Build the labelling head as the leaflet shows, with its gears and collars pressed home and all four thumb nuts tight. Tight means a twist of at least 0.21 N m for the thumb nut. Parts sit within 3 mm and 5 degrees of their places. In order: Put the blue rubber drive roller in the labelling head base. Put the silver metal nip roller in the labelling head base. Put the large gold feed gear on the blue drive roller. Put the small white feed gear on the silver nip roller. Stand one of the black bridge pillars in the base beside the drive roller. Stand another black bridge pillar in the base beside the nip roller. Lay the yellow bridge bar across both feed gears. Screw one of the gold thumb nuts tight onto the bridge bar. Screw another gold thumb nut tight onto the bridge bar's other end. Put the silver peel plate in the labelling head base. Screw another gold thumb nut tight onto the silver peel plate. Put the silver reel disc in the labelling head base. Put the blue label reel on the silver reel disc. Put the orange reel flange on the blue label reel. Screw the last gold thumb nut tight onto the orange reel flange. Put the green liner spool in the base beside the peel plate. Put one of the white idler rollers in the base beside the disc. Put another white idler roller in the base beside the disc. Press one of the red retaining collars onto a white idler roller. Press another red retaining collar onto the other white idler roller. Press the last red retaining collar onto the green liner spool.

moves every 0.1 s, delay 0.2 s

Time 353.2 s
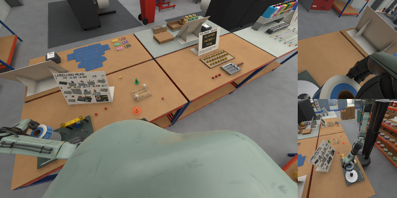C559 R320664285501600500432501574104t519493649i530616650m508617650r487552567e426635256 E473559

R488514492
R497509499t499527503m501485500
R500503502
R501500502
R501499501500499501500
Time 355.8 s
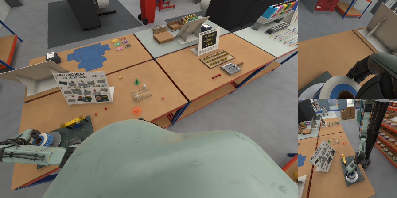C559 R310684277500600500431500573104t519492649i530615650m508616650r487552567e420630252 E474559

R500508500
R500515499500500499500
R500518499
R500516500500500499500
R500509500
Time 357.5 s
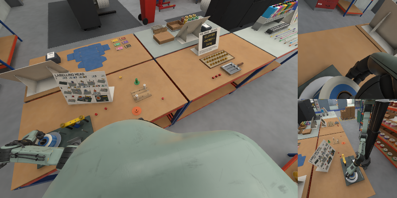C559 R309694277501600500431501573108t519490648i531617650m508618650r487552567e418628252 E474559

R501478500i500503500m500504500
R500481500i500504500m500506500r500498505
R500488500t500499500i500503499r500496508
Rt500499500r500497509
Rr500499507
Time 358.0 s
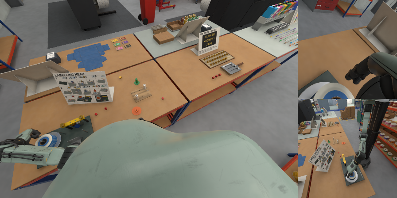C559 R309684277501600500431501573114t519489648i531620651m508623650r487551570e418628252 E474559

Ri500501500r500500505
hold
R501499500
hold
R501496500t500507501i500497500m500498500
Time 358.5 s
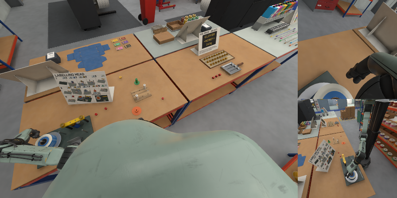C559 R309684277502600500431501573115t519488648i531623650m508625650r487549579e418628252 E474559

R503490500t500510501i500494500m500494500
R512486500t500512501i500492500m500491500
R524487500t500511500i500493499m500489500
R532489500t500510500i500493499m500489500
R539494500t500510500i500492500m500489500
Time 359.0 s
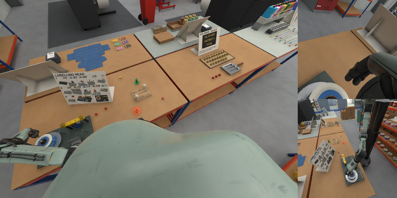C559 R313679277501600500431501573097t520500649i531614651m508617650r487549579e421631252 E474559

R545500500t500510500i500490500m500489500
R550503501t500510500i500490500m500489500
R556505505t500509500i500490500m500489500
R560507511t500508500i500490500m500489500
R561508517t500508500i500490500m500489500
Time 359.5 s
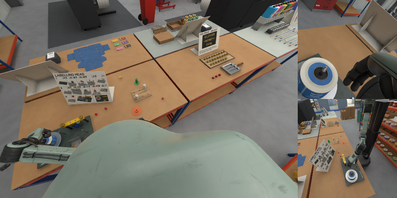C559 R337677277500600500431500573065t520515649i531600650m508599650r487549579e440647251 E474559

R562508521t500502500i500495500m500494500
R561508525500501499500t500502500i500495500m500496500
R559507527t500499500i500498500
R558507529500500499500t500507499i500495499m500495499r500500499
R558508531t500502500i500499500m500500499r500500501
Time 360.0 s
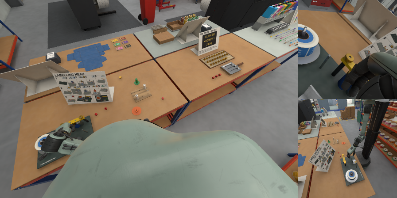C559 R371681288500600500432500573046t520522649i531588650m508587650r487549579e468660252 E474559

R558508533t500502500m500501500
R556507532i500501500r500500501
R553507530
R550506529
R546506527
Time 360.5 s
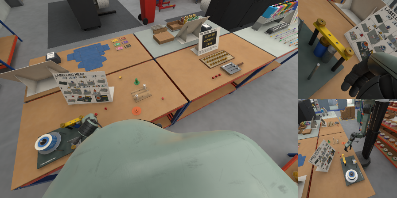C559 R403685305500600500431500573042t520525649i531587650m508587650r487549580e492663248 E474559

R544506526
R543506525
R542505525
R541505524
R541505524500501500500
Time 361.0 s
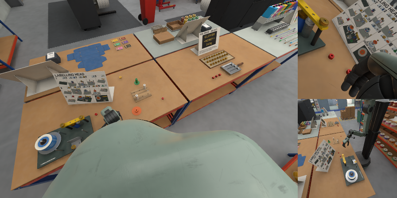C559 R428688320500600500431500573042t520525649i531587650m508587650r487549580e501663239 E474559

R541505524
R541505525
R543507526
R545508527
R544511526
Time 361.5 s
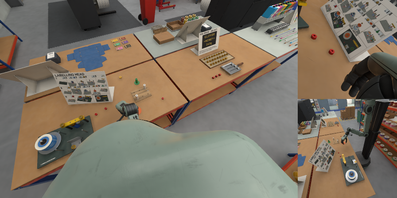C559 R452691333499600500432500573042t520525649i531587650m508587650r487549580e498663236 E474559

R539518524
R530522518
R516519510
R505513503
R501506500
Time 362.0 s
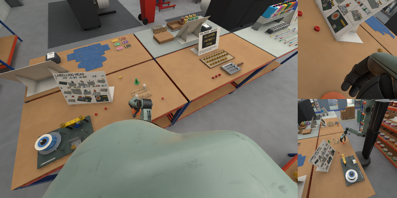C559 R472700345499600500432500573042t520525649i531587650m508587650r487549580e495663243 E474559

hold
hold
hold
hold
hold
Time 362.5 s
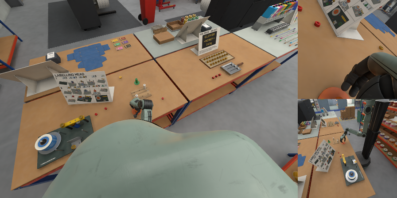C559 R473702345500600500432500573042t520525649i531587650m508587650r487549580e495663243 E474559

R499501500
hold
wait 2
R500505501
R500510501
R500511500
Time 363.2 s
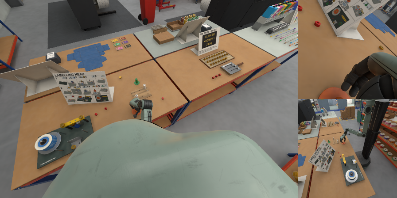C559 R473702345500600500432500573042t520525649i531587650m508587650r487549580e495663243 E474559

R500510500t500503500i500498500m500498500
R500507500t500506500i500495500m500495500
Rm500495500
R500501500t500505500i500495500m500495500
R500501500t500505500i500495500m500495500
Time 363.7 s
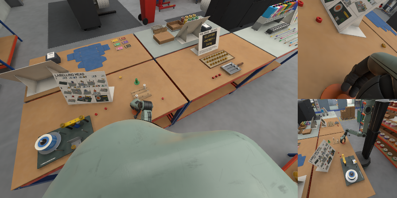C559 R473708346500600500432500573038t520528649i531585650m508585650r487549580e495663242 E474559

Rt500505500i500495500m500495500
Rt500501500i500499500m500499500
Rt500507498i500498499m500497498r500500498
Rt501514496i499495498m500495497r500500496
Rt501517495i499492498m500492497
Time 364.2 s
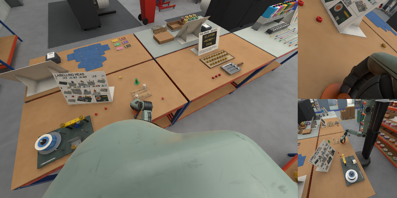C559 R473708346500600500432500573028t520532649i531580650m508580650r487549580e495663242 E474559

R500498500r500500496
R500495500m499491497r500500497
R500492500i499491498r500500497
R499489500r500501497
R496483498
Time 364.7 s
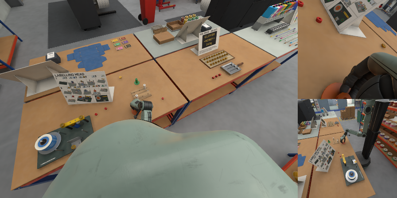C559 R473707346500600500432500573025t520535648i531579650m508579650r487549574e495663242 E474559

R490478494t501516496m500493498r500501497
R475477486
R462478478r500501497
R456483474
R455488473
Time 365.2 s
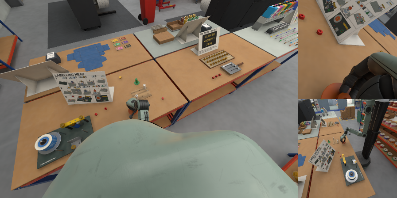C559 R465696341500600500432500573025t520534648i531579650m507579650r487550570e495663241 E473559

R456491474500499501500m500492497r500501499
R457492475
R458493475
R458493476
R458493476
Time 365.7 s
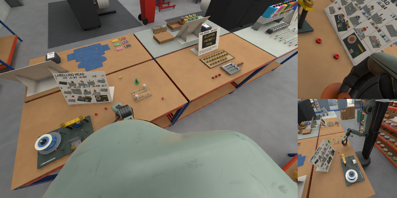C559 R440690327501600500432500573025t520534648i531579650m508579650r487551568e500663236 E474559

R457492475
R457492475
R456493475
R453492474
R451491472
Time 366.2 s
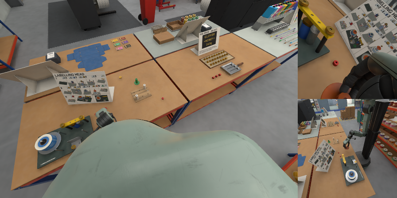C559 R416686313501600501432500573025t520534648i531579650m508579650r487552568e500663242 E474559

R449491471
R447491469
R445490469
R445490470
R444490471
